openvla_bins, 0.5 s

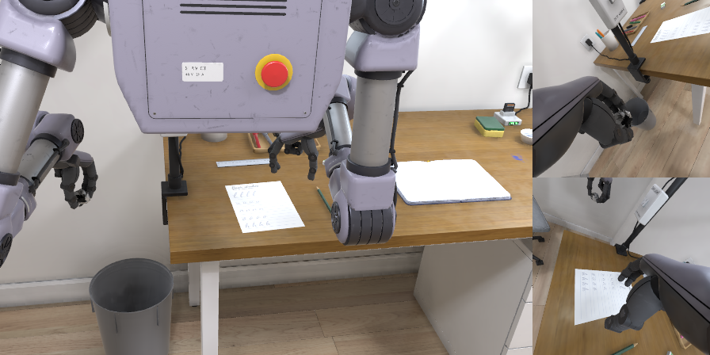R 61 -16 1273, -6 87 50, -93 -23 30, 70, tips 15 4 125, 24 89 126, 5 89 126, -11 40 66, -27 38 59. L -393 41 1183, -6 87 50, -30 46 -84, 31, tips 15 -22 124, 22 -66 125, 5 -70 125, -12 -41 61, -27 -39 55. Base. Camera 1479, 5 -87 -50

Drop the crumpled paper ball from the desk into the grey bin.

128 128 128 128 128 128 187 128 128 128 128 128 128 128 128 128 128 128 128 128 128 128 128 128 128 128 128 128 44 128 128 128 128 128 128 128 128 128 128 128 128 128 128 128 145 174 98
